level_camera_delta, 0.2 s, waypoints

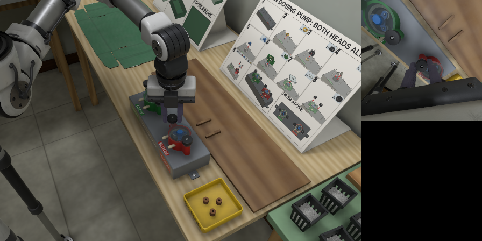R -20 597 566, 0 100 0, 100 0 -3, 26. Base. Camera 706, 0 73 68, 100 0 0

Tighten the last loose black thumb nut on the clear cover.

R500500500500555500490 B500500500
